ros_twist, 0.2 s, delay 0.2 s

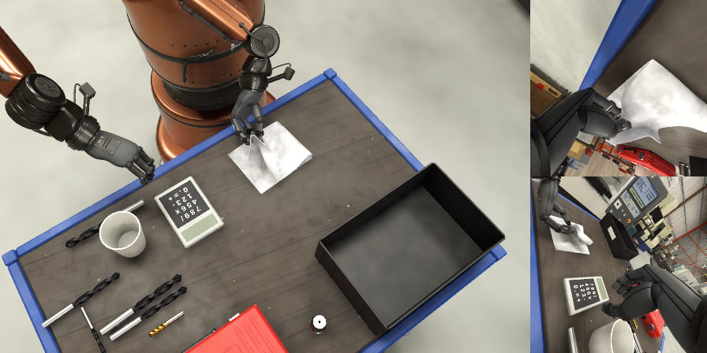R 537 -272 150, 12 12 -99, 68 72 17, 28, tips 13 19 105, 18 59 105, 3 60 105, -10 60 102. L 507 -20 43, 94 -5 -34, 28 66 69, 0, tips 12 -30 105, 18 -41 105, 2 -42 106, -10 -38 102. Camera 1000 -200 930, -41 17 -90, 38 92 0

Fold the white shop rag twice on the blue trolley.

right_twist: {linear: {x: 0.000, y: 0.000, z: 0.000}, angular: {x: 0.00, y: 0.00, z: 0.00}}
right_gripper: {position: 0.028}
right_thumb: {thumb_x: 0.000, thumb_y: 0.000, thumb_z: 0.000}
right_index: {index_x: 0.000, index_y: 0.000, index_z: 0.000}
right_middle: {middle_x: 0.000, middle_y: 0.000, middle_z: 0.000}
right_ring: {ring_x: 0.000, ring_y: 0.000, ring_z: 0.000}
left_twist: {linear: {x: -0.003, y: 0.001, z: -0.008}, angular: {x: 0.50, y: 0.44, z: -0.19}}
left_gripper: {position: 0.000}
left_thumb: {thumb_x: 0.000, thumb_y: 0.000, thumb_z: 0.000}
left_index: {index_x: 0.000, index_y: 0.000, index_z: 0.000}
left_middle: {middle_x: 0.000, middle_y: 0.000, middle_z: 0.000}
left_ring: {ring_x: 0.000, ring_y: 0.000, ring_z: 0.000}
